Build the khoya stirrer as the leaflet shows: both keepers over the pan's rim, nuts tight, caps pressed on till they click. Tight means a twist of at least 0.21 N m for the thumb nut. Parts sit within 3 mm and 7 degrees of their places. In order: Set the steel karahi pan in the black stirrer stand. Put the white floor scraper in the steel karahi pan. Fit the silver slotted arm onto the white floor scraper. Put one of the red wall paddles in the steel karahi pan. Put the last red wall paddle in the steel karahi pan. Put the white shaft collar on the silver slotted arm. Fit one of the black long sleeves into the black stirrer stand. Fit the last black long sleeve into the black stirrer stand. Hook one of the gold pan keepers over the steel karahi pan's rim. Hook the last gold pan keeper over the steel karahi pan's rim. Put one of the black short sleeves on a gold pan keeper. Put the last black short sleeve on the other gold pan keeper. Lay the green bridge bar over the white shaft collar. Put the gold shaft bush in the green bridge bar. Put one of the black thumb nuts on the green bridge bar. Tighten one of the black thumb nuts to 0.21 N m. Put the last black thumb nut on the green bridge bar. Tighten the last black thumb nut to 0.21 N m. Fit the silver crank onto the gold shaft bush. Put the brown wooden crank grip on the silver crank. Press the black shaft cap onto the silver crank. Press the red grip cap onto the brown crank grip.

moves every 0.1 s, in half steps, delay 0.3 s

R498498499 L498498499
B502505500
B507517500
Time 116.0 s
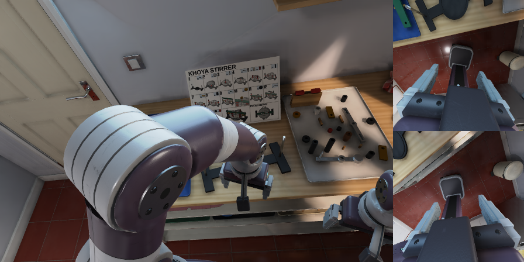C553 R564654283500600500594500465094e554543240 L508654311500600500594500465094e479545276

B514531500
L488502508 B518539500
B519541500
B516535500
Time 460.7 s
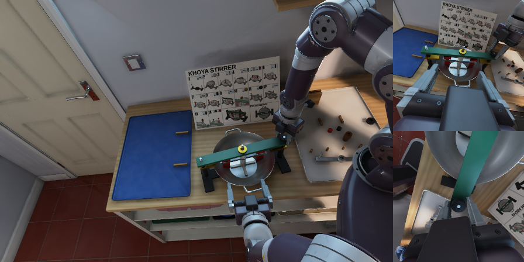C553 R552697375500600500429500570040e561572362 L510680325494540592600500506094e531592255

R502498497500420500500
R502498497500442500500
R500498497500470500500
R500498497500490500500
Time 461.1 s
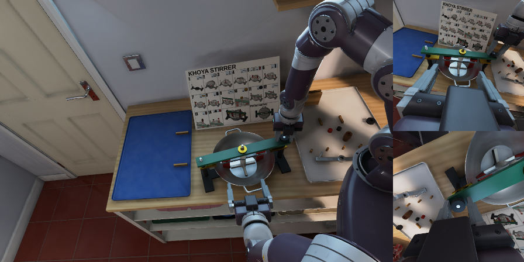C553 R552697375500600500400500504040e560572362 L510680325494540592600500506094e531592255

hold
hold
R502498497502502501493
hold
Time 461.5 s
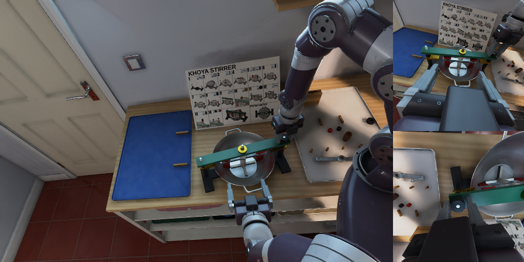C553 R552697375500600500403500477040e560572362 L510680325494540592600500506094e531592255

R500498497500500500493
hold
R500498497
hold
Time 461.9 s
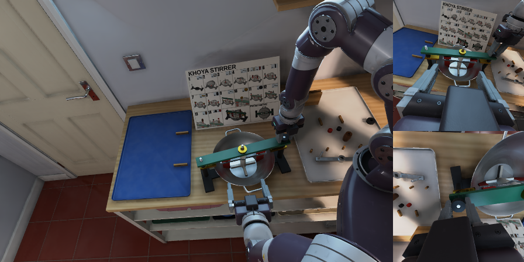C553 R552697375500600500403500478033e560572362 L510680325494540592600500506094e531592255

R500498497500500500493
R500498497500500500504
hold
hold
hold
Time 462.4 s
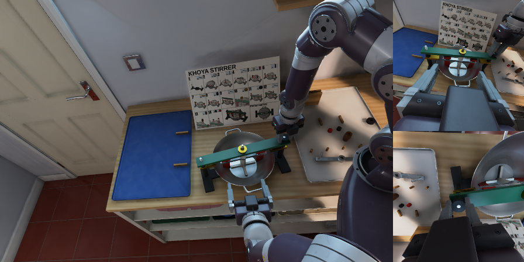C553 R552697375500600500403500477031e560572362 L510680325494540592600500506094e531592255

hold
R500496497500518500500
R500496497500540500500
R500496497500562500500
R500498497500580500500
R501498496500588500500
R501498496500590500500
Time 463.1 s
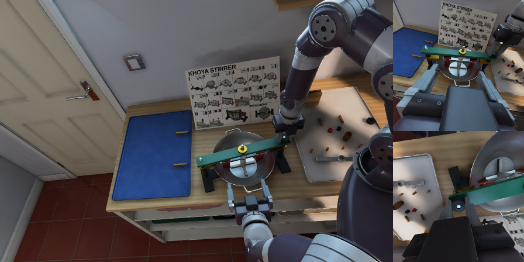C553 R552697375500600500400500497031e560572362 L510680325494540592600500506094e531592255

R501498496500590500500
R501498496500590500500
R501498496500590500500
R501498496500588500500
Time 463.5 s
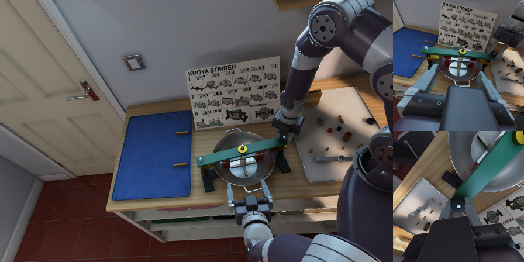C553 R552697375500600500418500557031e560571362 L510680325494540592600500506094e531592255

R501498496500590500500
R500498497500590500500
R500496497500590500500
R500496497500590500500
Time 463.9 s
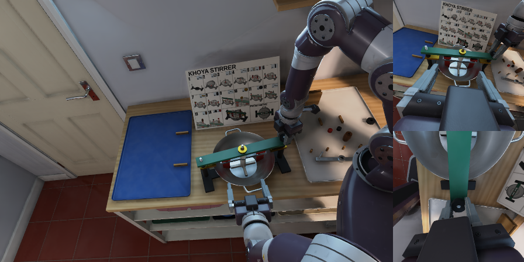C553 R552697375500600500470500595031e560571363 L510680325494540592600500506094e531592255

R500498497500588500500
R500498497500588500500
R500498497500588500500
R501498498500588500500
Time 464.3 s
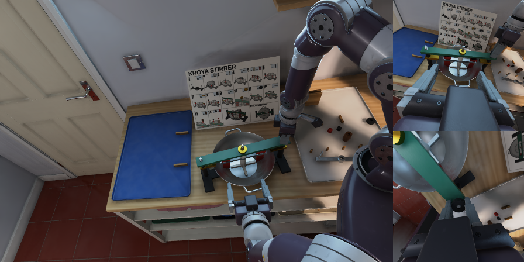C553 R552697375500600500536500593031e560571363 L510680325494540592600500506094e531592255

R501498498500590500500
R501498498500590500500
R501498498500590500500
R502498497502590501500
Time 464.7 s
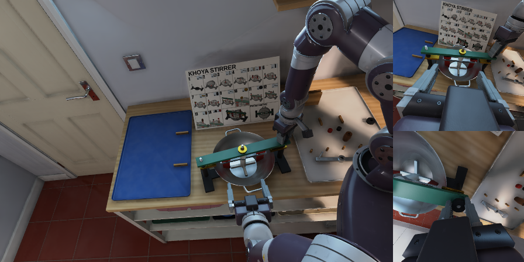C553 R552697375500600500585500552031e559571364 L510680325494540592600500506094e531592255

R501498496502590501500
R501498496500588500504
R501498496500590500504
R502498497500590500504
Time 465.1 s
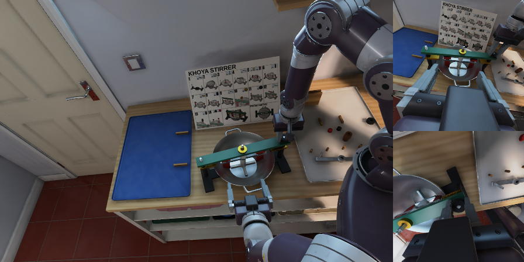C553 R552697375500600500599500489030e559571364 L510680325494540592600500506094e531592255

R501498496498592499500
R501498498500590500500
R501498498500588500504
R501498498500590500500e502502497
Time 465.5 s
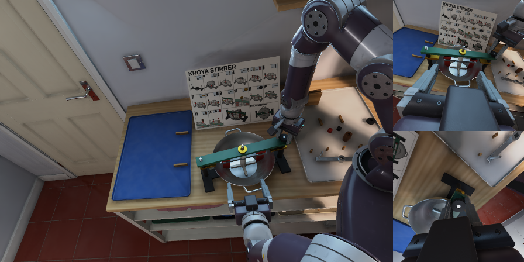C553 R552697375500600500572500430031e558571366 L510680325494540592600500506094e531592255

R502498497500590500504
R502498497500590500500
R502500497501590498500e499502502
R502500497501586498504e496502502
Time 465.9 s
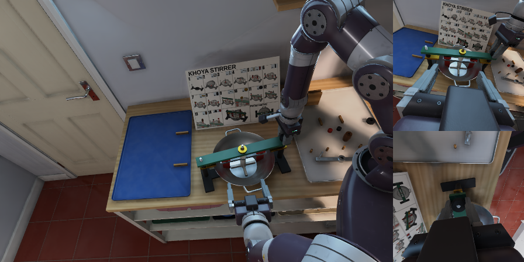C553 R552697375500600500514500401032e557571367 L510680325494540592600500506094e531592255

R502498497500570500500e498500503
R502498497500552500500e498500499
R500498497500530500504e500500500
Re528510456
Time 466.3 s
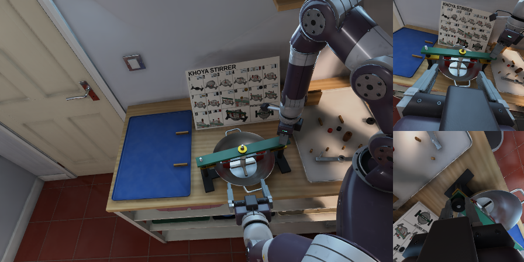C553 R552697375500600500453500412032e557571367 L510680325495540592600500506094e531592255

hold
hold
hold
R502496497
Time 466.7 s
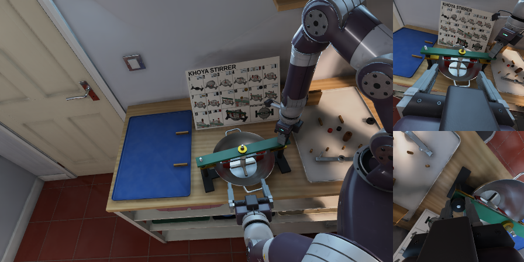C553 R552697375498600500437499422032e558571366 L510679325495540592600500506094e531592255

hold
hold
hold
R501496496500500500515
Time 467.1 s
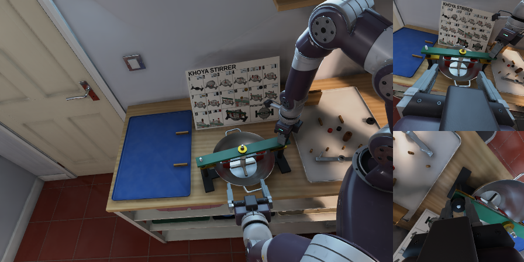C553 R552697375500600500437500422031e561572362 L510680325495540592600500506094e531592255

R501496496500500500509
hold
hold
hold
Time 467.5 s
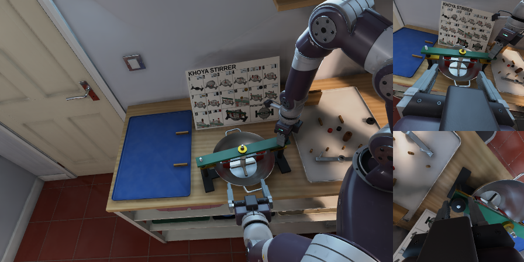C553 R552697375500600500437500422046e561572362 L510680325494540592600500506094e531592255

hold
hold
R502498497502478501500
R502498497502452501500
R502498497500426500500
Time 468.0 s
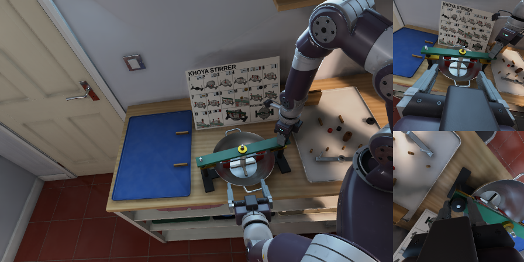C553 R552697375500600500437500422040e561572362 L510680325494540592600500506094e531592255

R501498498500408500500
R501498498500400500500
R501498498500396500500
R501496498500396500500
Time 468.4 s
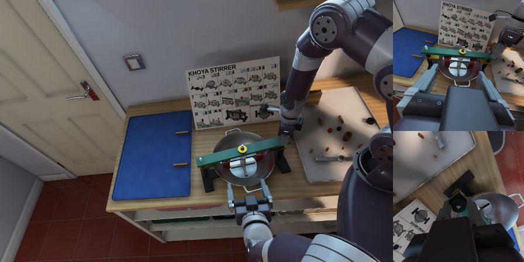C553 R552697375500600500474500404040e561572362 L510680325494540592600500506094e531592255

R500496497500396500500
R500498497502396501500
R501498498500396500500
R502498497500396500500
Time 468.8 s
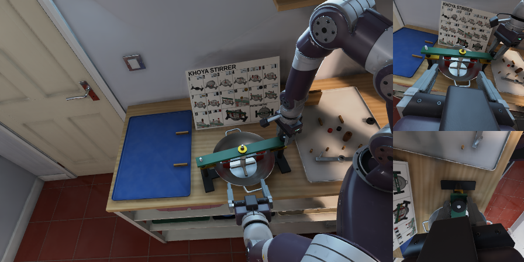C553 R552697375500600500548500412040e561572362 L510680325494540592600500506094e531592255

R502498497500396500500
R502498497500396500500
R502498497500396500500
R502498497500396500500
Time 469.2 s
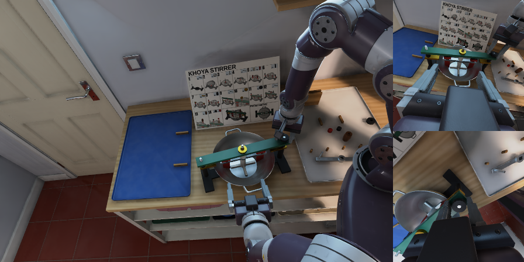C553 R552697375500600500596500472040e561572362 L510680325494540592600500506094e531592255

R502498497500396500500
R501496496500396500500
R501496496500400500500
R501498498500418500500
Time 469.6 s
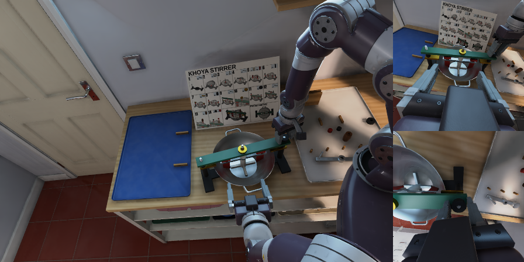C553 R552697375500600500588500547040e561572362 L510680325494540592600500506094e531592255

R501500498502440501500
R501498498502468501500
hold
hold
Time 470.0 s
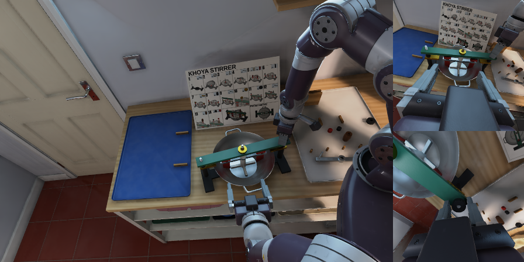C553 R552697375500600500540500591040e561572362 L510680325494540592600500506094e531592255

hold
R502498497501500498493
hold
hold
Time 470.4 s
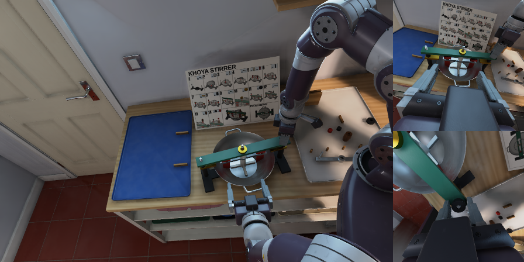C553 R552697375500600500532500595040e561572362 L510680325494540592600500506094e531592255

R500498497500502500504
R501498498500500500493
R502498497
hold
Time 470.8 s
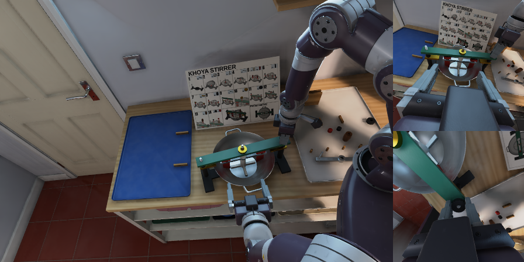C553 R552697375500600500532500595033e561572361 L510680325494540592600500506094e531592255

hold
R502498497500502500493
R502498497500502500504
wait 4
R502498497500518500500
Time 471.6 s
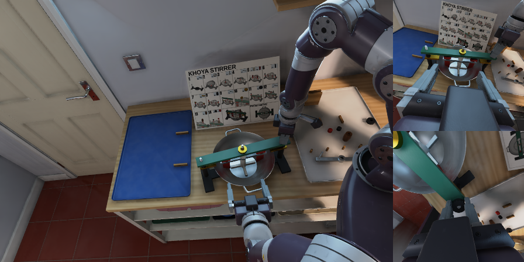C553 R552697375500600500532500595030e561572361 L510680325494540592600500506094e531592255

R502498497500538500500
R501498498500562500500
R501498498502578501504
R501498498502586501500
R500498500500586500500
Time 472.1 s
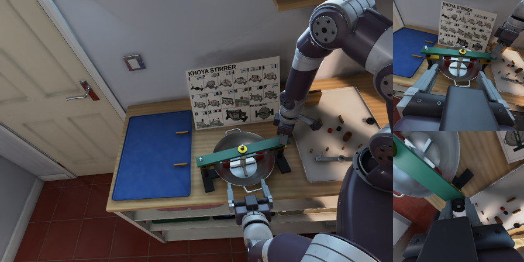C553 R552697375500600500548500588032e561572361 L510680325494540592600500506094e531592255

R501498498500584500500
R502498497502584501504
R502498497502588501504
R501498498500584500500
